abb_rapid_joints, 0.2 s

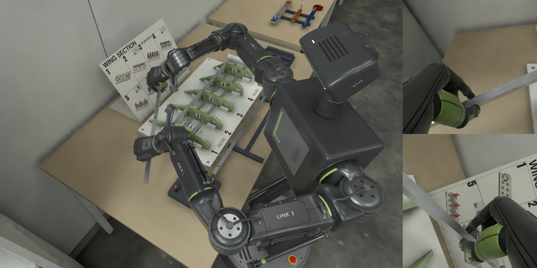R joints 79 86 -75 117 52 -81 42, 431 -479 123, -9 -32 -94, 96 -27 0, 1, tips 16 35 124, 16 58 126, 7 45 63, -10 43 56, -22 42 51. L joints 88 2 -86 83 57 -63 78, 511 -178 118, -8 -32 -95, -97 26 -1, 2, tips 16 -35 124, 16 -59 125, 7 -45 63, -10 -43 56, -22 -42 51. Torso joints 375. Base. Camera 470 380 884, -16 -60 -78, -97 25 0
T_ROB_R: MoveAbsJ [79.0,85.9,-74.5,117.2,52.5,-80.9,42.1], vmax, fine, tool0;
T_ROB_R: g_MoveTo 1.4;
T_ROB_R: Set_thumb [15.7,34.8,124.4];
T_ROB_R: Set_index [15.8,57.6,125.6];
T_ROB_R: Set_middle [6.7,44.7,62.8];
T_ROB_R: Set_ring [-10.5,42.6,55.8];
T_ROB_R: Set_little [-22.0,41.7,51.0];
T_ROB_L: MoveAbsJ [87.6,2.3,-86.4,82.8,57.3,-63.3,78.3], vmax, fine, tool0;
T_ROB_L: g_MoveTo 1.5;
T_ROB_L: Set_thumb [15.6,-35.4,124.1];
T_ROB_L: Set_index [15.8,-58.5,125.1];
T_ROB_L: Set_middle [6.9,-45.4,63.1];
T_ROB_L: Set_ring [-9.7,-42.6,55.5];
T_ROB_L: Set_little [-21.9,-41.7,51.0];
Set_torso [374.8];
Set_base [0.0,0.0,0.0];

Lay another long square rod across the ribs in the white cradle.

T_ROB_R: MoveAbsJ [79.1,86.2,-74.4,117.7,52.5,-81.1,42.2], vmax, fine, tool0;
T_ROB_R: g_MoveTo 0.0;
T_ROB_R: Set_thumb [17.7,56.0,116.4];
T_ROB_R: Set_index [20.4,35.1,116.0];
T_ROB_R: Set_middle [6.6,43.9,63.3];
T_ROB_R: Set_ring [-10.2,42.4,55.8];
T_ROB_R: Set_little [-21.3,41.0,51.2];
T_ROB_L: MoveAbsJ [87.7,2.6,-86.3,83.5,57.1,-63.6,78.7], vmax, fine, tool0;
T_ROB_L: g_MoveTo 0.0;
T_ROB_L: Set_thumb [17.4,-56.1,116.2];
T_ROB_L: Set_index [19.2,-38.6,117.1];
T_ROB_L: Set_middle [6.9,-45.4,63.0];
T_ROB_L: Set_ring [-10.7,-42.4,55.8];
T_ROB_L: Set_little [-21.5,-41.6,51.2];
Set_base [-5.3,3.2,-1.4];
